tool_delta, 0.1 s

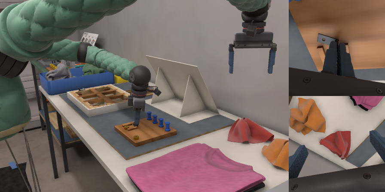R 340 208 901, 0 100 0, -98 0 19, 110. L -52 473 1137, -12 99 9, 9 10 -99, 3. Base. Camera 530, -1 30 95, 100 4 0

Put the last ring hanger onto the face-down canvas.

R500500500 L500500498500500500497 B500500500
